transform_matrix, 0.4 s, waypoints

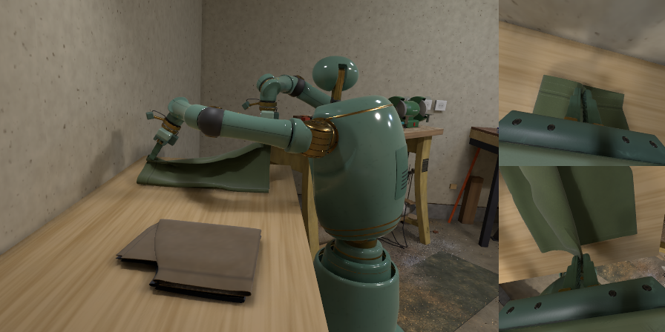R 387 86 961, -1 0 -100, 50 -87 0, 7. L 723 348 890, 43 25 -87, 50 -86 0, 7. Base. Camera -266 1277 1231, 50 -83 -27, -85 -53 6
right matrix: 0.865 0.501 -0.011 0.387 0.501 -0.865 -0.004 0.086 -0.011 -0.002 -1.000 0.961; gripper: 0.007
left matrix: 0.751 0.503 0.428 0.723 0.434 -0.864 0.253 0.348 0.497 -0.005 -0.868 0.890; gripper: 0.007
base: 0.000 0.000 0.000

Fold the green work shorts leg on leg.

right matrix: 0.865 0.501 -0.011 0.387 0.501 -0.866 -0.005 0.086 -0.012 -0.001 -1.000 0.961; gripper: 0.008
left matrix: 0.751 0.502 0.428 0.723 0.434 -0.865 0.253 0.349 0.498 -0.004 -0.867 0.890
base: 0.022 -0.039 0.000
